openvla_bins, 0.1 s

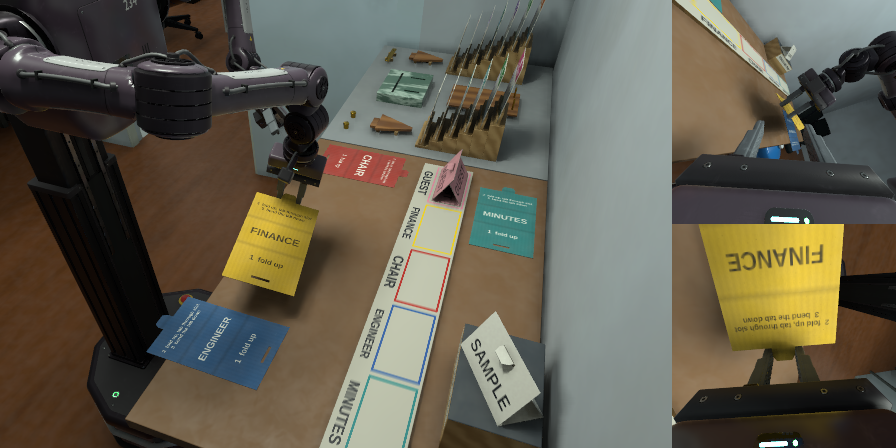R -100 -61 1084, -22 62 76, -96 -28 -4, 31. L -130 -207 1191, 31 76 -57, -43 -42 -80, 56. Base. Camera 783, 0 -75 -66

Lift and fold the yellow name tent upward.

137 127 124 131 137 139 0 128 128 128 128 128 128 130 128 128 128
